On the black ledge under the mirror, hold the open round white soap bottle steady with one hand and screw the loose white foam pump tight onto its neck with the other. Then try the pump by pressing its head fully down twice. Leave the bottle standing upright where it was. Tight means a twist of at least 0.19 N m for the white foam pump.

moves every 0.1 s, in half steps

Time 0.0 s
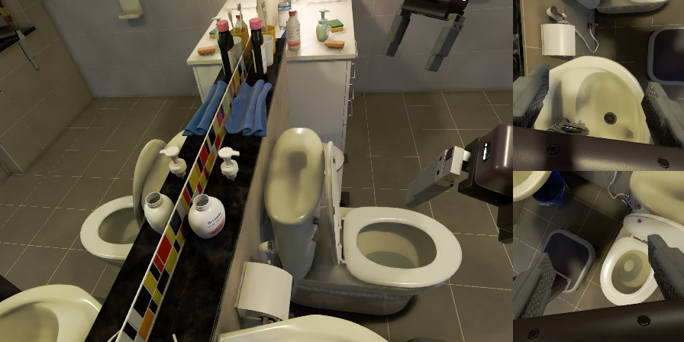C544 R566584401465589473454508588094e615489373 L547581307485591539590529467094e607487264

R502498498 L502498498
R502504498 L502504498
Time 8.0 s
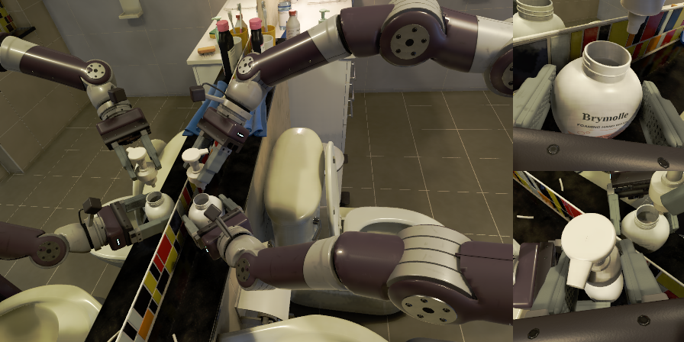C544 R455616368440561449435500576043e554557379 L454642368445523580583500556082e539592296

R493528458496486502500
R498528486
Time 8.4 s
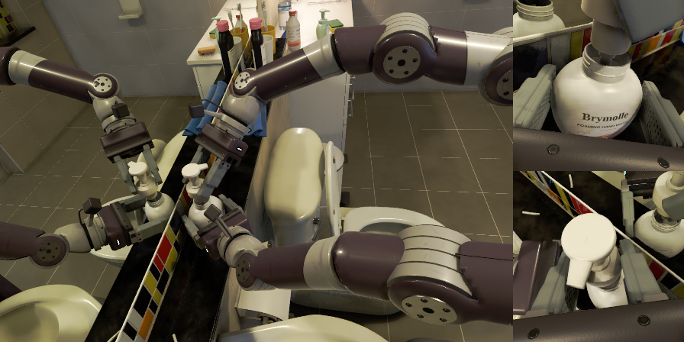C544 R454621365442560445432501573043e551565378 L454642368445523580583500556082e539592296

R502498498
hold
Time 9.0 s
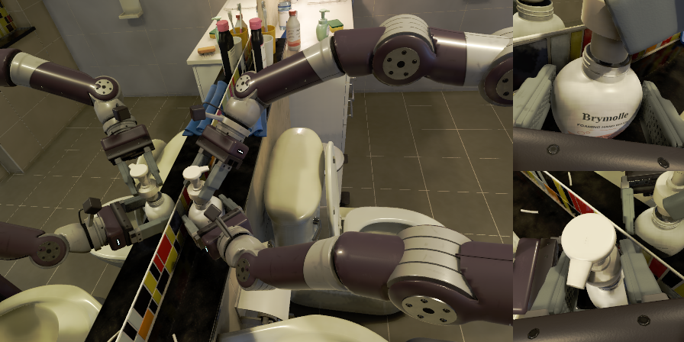C544 R454623365441560445432501574043e551565378 L454642368445523580583500556082e539592296

R500506504
R498502504
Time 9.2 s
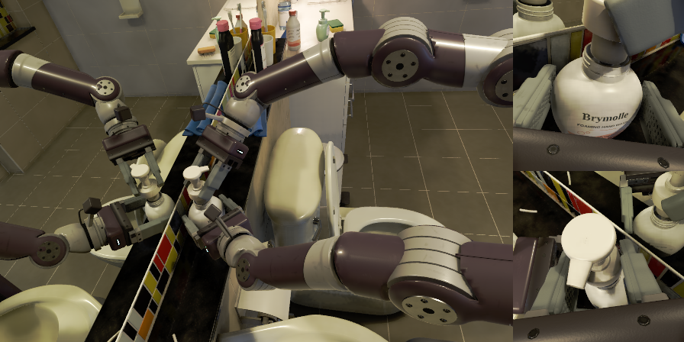C544 R454623366442560445432501573043e551566378 L454642368445523580583500556082e539592296

R498504504
R500504502
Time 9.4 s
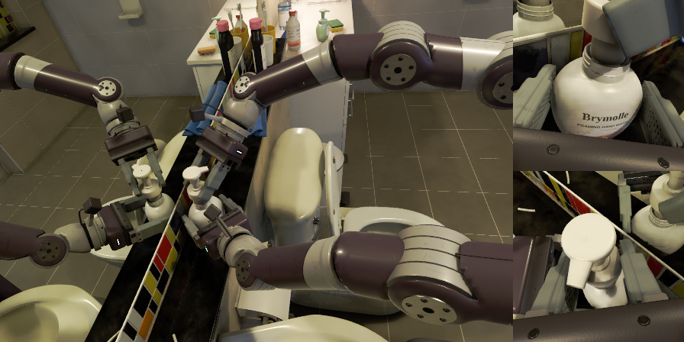C544 R454624366442560445432501573043e551568378 L454642368445524580583500556082e539592296

R502504500
hold
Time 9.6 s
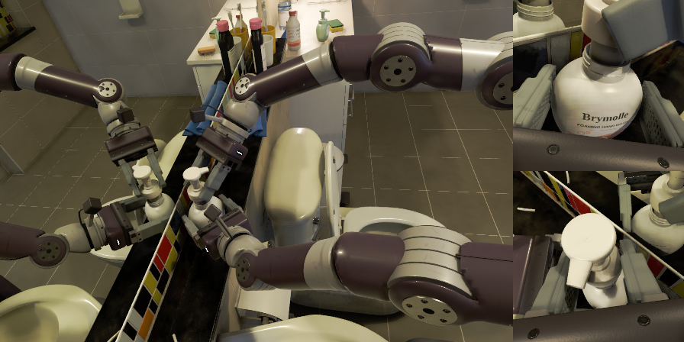C544 R454624366442560445432501573043e551569378 L454642368445523580583500556082e539592296

hold
hold
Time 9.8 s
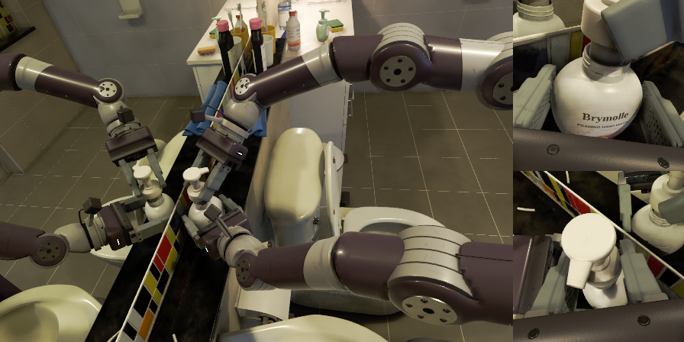C544 R454624366442560445432501573043e551569378 L454642368445523580583500556082e539592296

R506512495507500505500
R507522493513500509500
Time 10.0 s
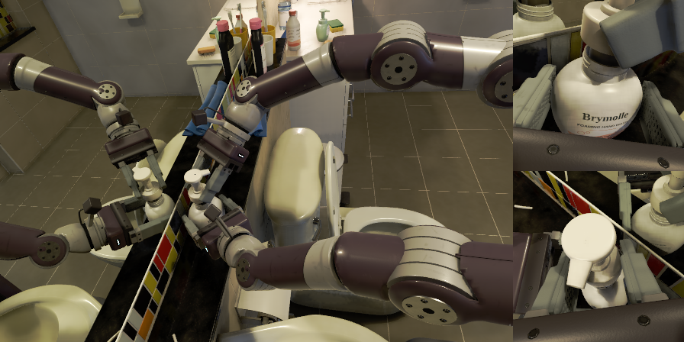C544 R454626366440560447432497573043e551568378 L454642368445523581583500556082e539592296

R507520493
R504510498504500502500
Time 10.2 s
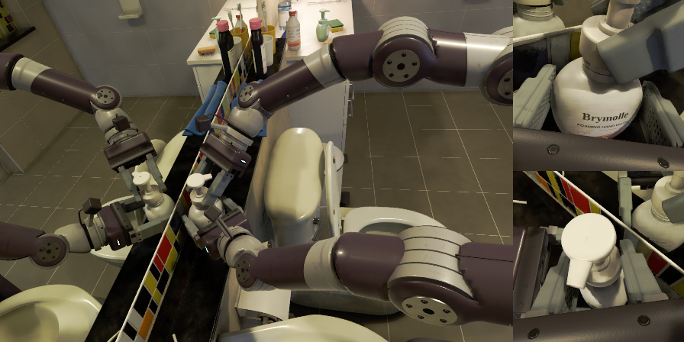C544 R454628365439561449432494573043e551566377 L454642368445523581583500556082e539592296

R500506502
R498504504498500498500
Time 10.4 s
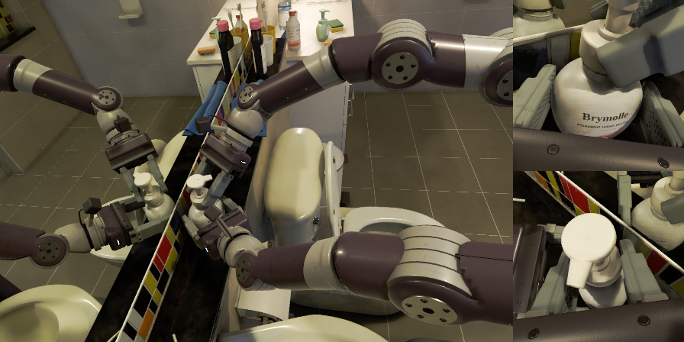C544 R454629366440561449432494573043e551567377 L454642368445523580583500556082e539592296

R500504502494500497500
R502504500491500495500
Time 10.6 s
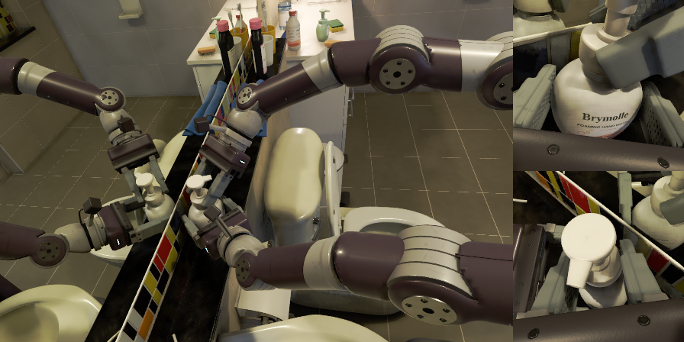C544 R454629366441560447432498573043e551569378 L454642368445523580583500556082e539592296

R502502500493502495500
R502500500498502498500
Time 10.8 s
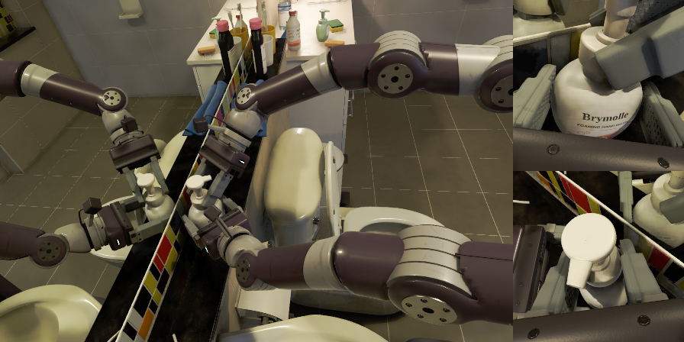C544 R454630366442560445432501573043e550572378 L454642368445523580583500556082e539592296

hold
hold
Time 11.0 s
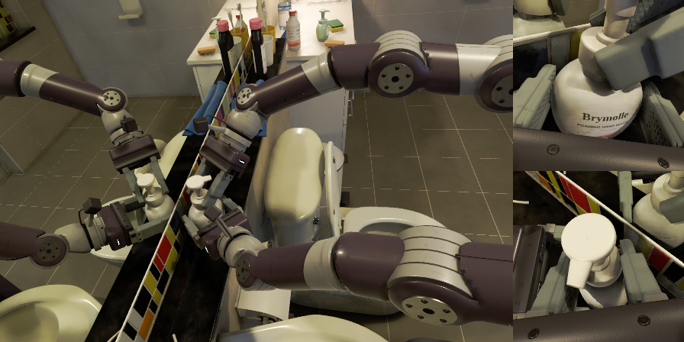C544 R454630366441560446432500573043e550572378 L454642368445523580583500556082e539592296

R504502498
R504506498500504500500
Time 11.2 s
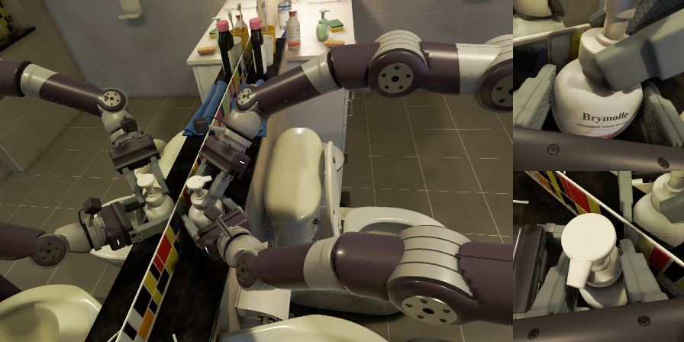C544 R454630366441560446432500574043e550571378 L454642368445523581583500556082e539592296

R502504498500514500500
R502502498500524500500
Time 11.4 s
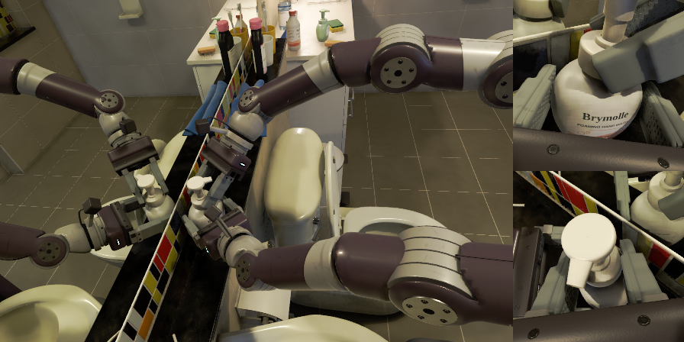C544 R454630366438560450437500578043e551569378 L454642368445523581583500556082e539592296

R500500498500540500500
R500500500500552500500
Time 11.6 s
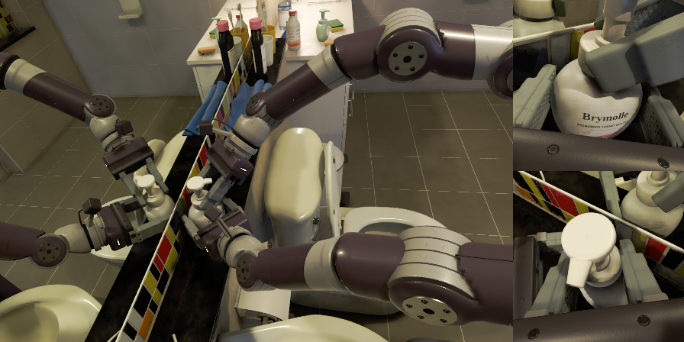C544 R454631366430560461451500587043e552562375 L454642368445523580583500556082e539593296

R500500500500558500500
R500500500500558500500e507464451
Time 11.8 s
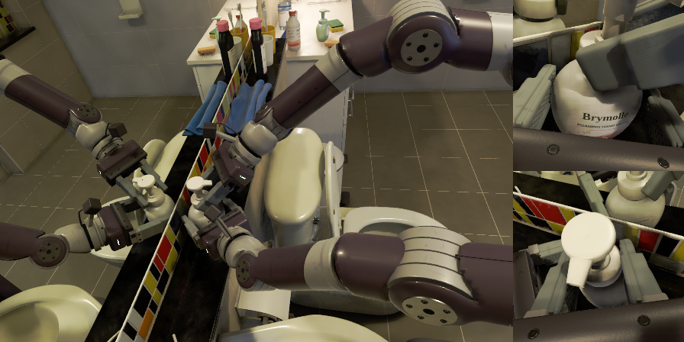C544 R454631366423559477471500596043e553556370 L454642368445523580583500556082e539593296

R502500500500548498500 L504504498498500498500
R504502500500538498500
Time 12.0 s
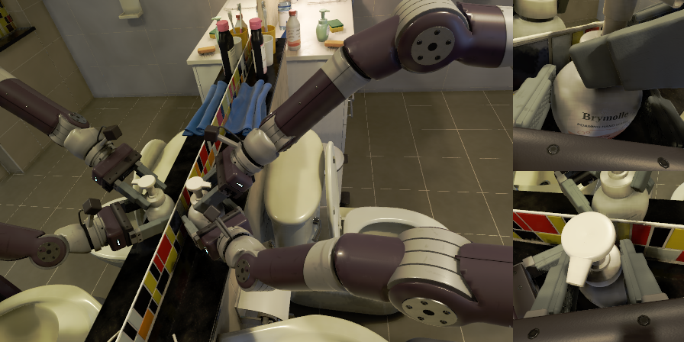C544 R453631367420560490488500599043e554553366 L453642368445523581583500556082e539593296

R504500502500534500500
R502502500500530498500
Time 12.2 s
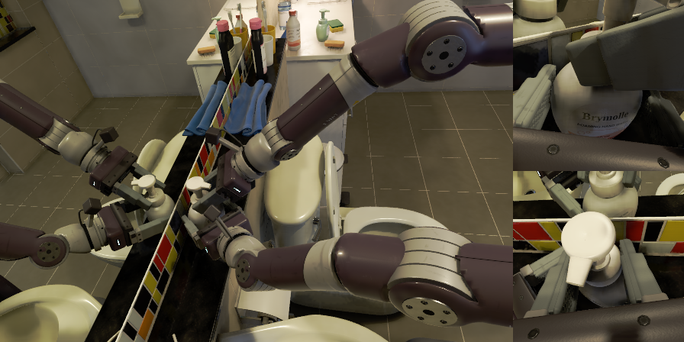C544 R453631367420559501501500600043e556555362 L453642368445523581583500556082e539593296

R500504498500522498500
R506504495500514498500
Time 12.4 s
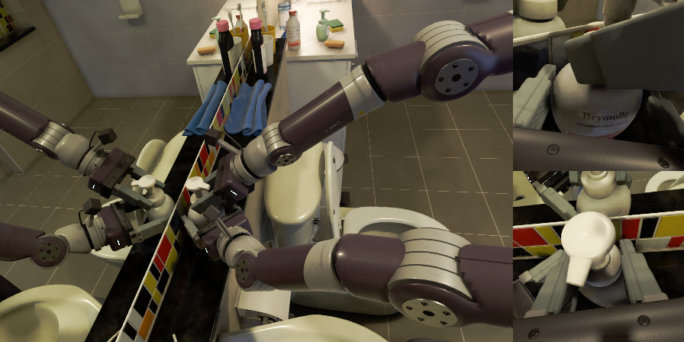C544 R453631367420560506508500600043e560562360 L454642368446523581583500556082e539593296

R507504493498512500500
R506502495498514498500
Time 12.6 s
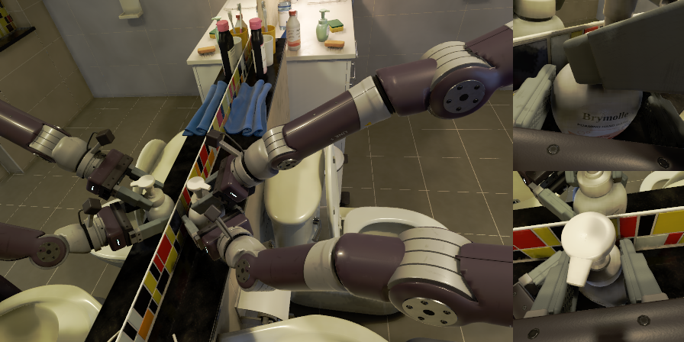C544 R454631367420560510513499599043e564569358 L454642368446523581583500556082e539593296

R506502495498514498500
R506502495498514498500
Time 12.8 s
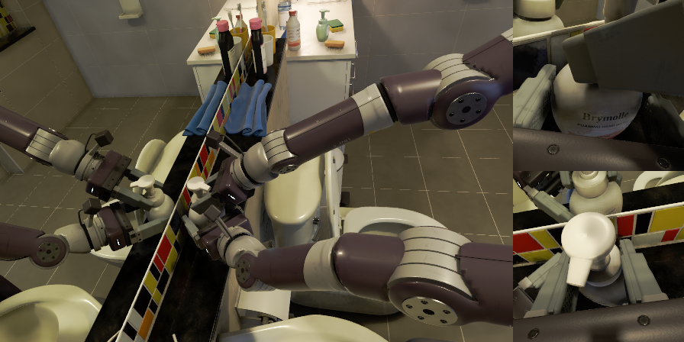C544 R454631367421560515518499598043e565574357 L454642368446523581583500556082e539592296

R506502495498514498500
R506502497498516500500
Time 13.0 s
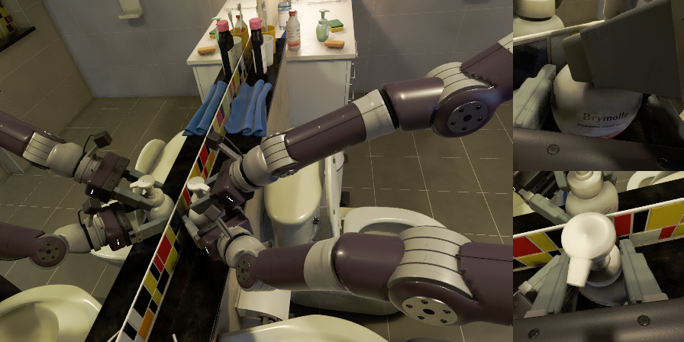C544 R454631367422560519523499597043e566576356 L454642368446523581583500556082e539592296

R506502497498522498500
R504502498498530498500
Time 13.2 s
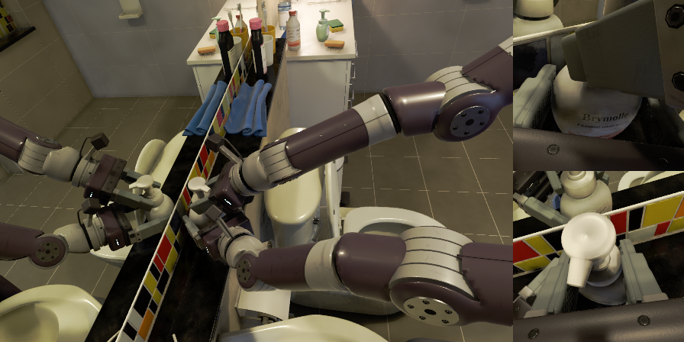C544 R454631367424559526532499595043e565577354 L454642368445523581583501556082e539592296

R502502498496524498500
R502502498
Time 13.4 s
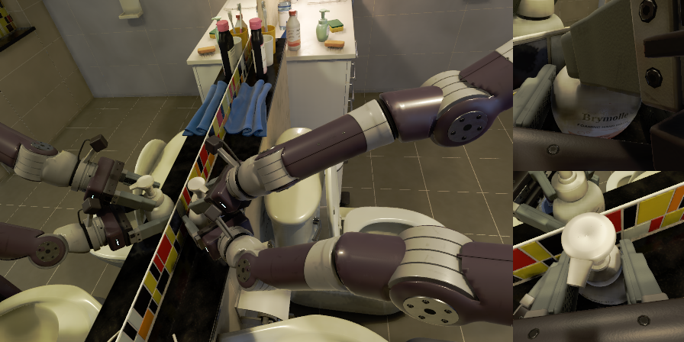C544 R454631368427560532539499592043e563577352 L454642368446524580583500556082e539592296

R504502498498502500500
hold
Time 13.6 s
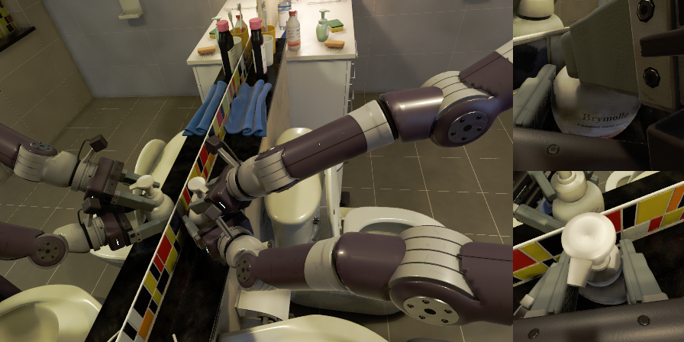C544 R454631367427560532539499592043e563578352 L454642368446523581583501556082e539592296

hold
R500500496498488500523
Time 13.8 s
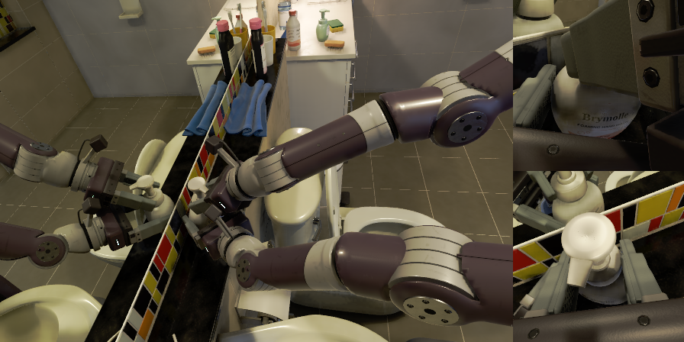C544 R454631367426560532539499592043e563578352 L454642368446524581583500556082e539592296

R497500494498474500500
R495500494498464500500
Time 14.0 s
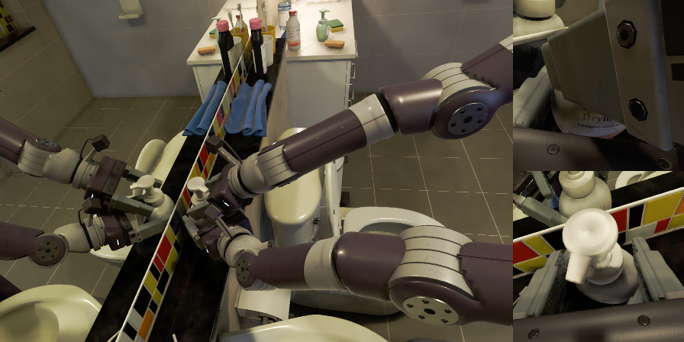C544 R454631367424560523528499596066e564575353 L454642368446524580583500556082e539592296

R496496496498456500500
R498494498500454500500
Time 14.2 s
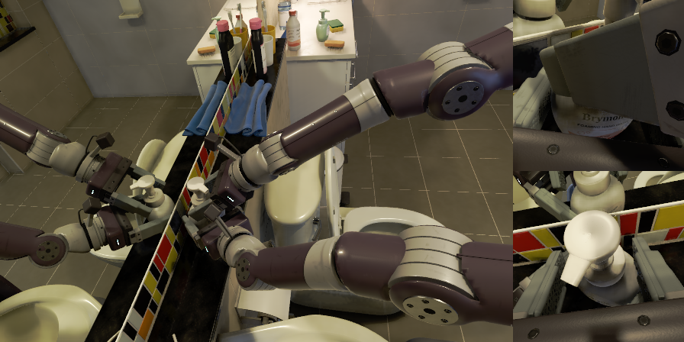C544 R453631367421561510512500599066e562569357 L454642368445524580583500556082e539592296

R500492500500454502500
R502492498500446504500
